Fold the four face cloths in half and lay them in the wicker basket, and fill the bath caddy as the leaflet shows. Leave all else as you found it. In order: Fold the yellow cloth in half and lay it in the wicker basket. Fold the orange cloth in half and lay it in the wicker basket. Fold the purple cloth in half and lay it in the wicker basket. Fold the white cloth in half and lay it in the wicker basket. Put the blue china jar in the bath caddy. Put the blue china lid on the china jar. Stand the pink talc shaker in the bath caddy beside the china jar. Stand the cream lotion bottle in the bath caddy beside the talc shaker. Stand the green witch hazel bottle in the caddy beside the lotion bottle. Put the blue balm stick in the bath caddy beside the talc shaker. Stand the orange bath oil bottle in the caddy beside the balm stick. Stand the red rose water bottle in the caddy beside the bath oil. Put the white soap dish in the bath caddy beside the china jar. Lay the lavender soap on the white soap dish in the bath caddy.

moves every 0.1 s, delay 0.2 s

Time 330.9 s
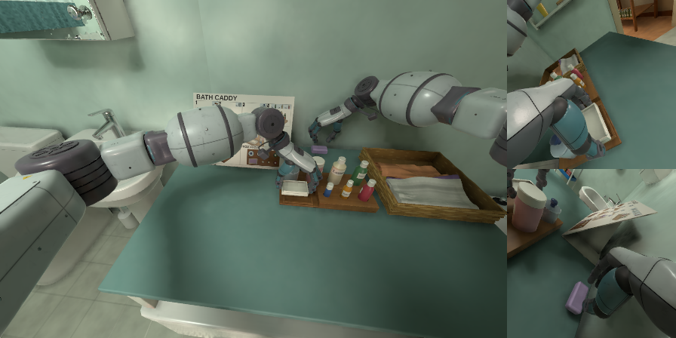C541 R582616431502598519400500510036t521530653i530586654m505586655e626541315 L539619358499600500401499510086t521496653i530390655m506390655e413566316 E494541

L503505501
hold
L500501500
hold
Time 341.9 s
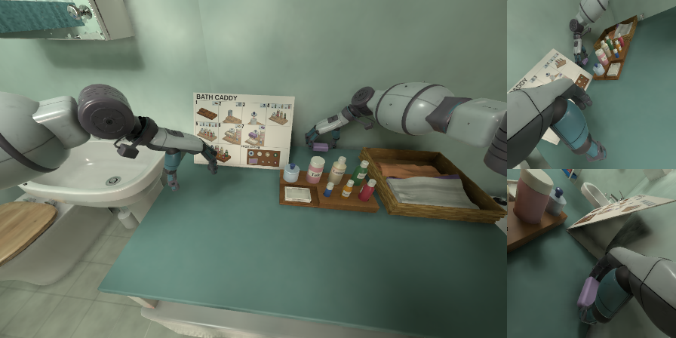C541 R582625430502598519401500511069t522512654i530602655m506602654e626545314 L459595345500600500422500437096t521500654i530384655m506383655e347548262 E494541

R496464487
R497463484 L500499499
R494466480
R493471476
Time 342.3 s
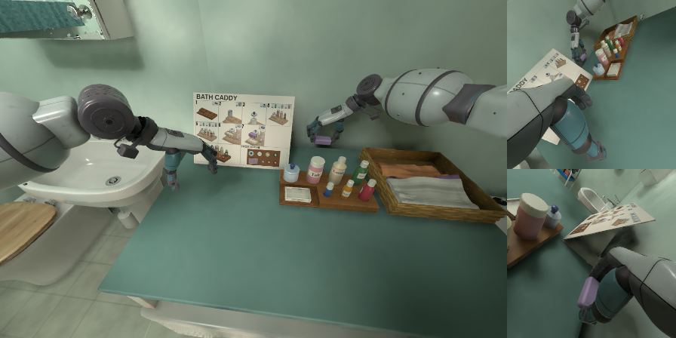C541 R581613427502598519401499512069t522512654i530602655m506602654e632538310 L459595345500600500422500437096t521500654i530384655m506383655e347548262 E494541

R491471472
R489470468
R487474464
R485482462
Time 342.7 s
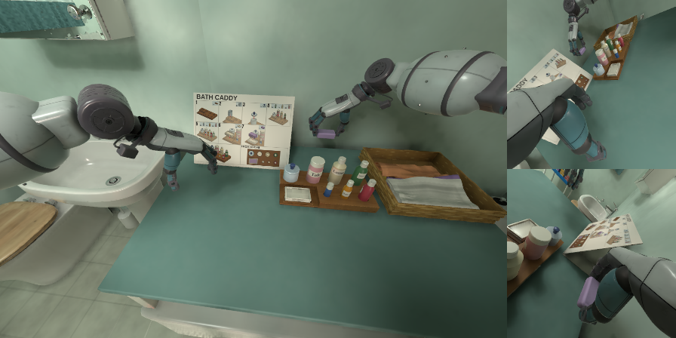C541 R578598416502598520401500512069t522512654i530602655m506602654e640530303 L459595345500600500422500437096t521500654i530384655m506383655e347548262 E494541

R484490464
R482496468
R479499468
R477498467
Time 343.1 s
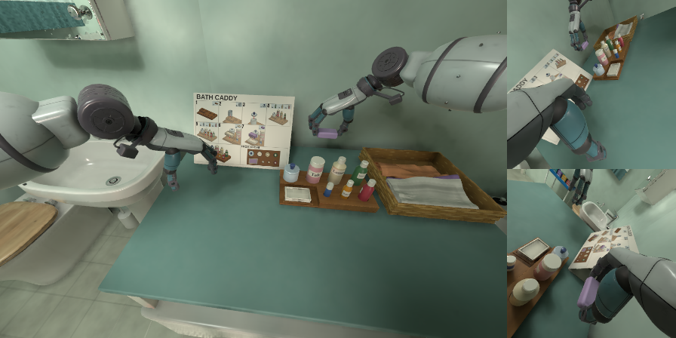C541 R573590403502598520401500512069t522512654i530602655m506602654e648525293 L459595345500600500422500437096t521500654i530384655m506383655e347548262 E494541

R475498465
R476498465
R475498466
R475498467t500513499m500496500e505500493
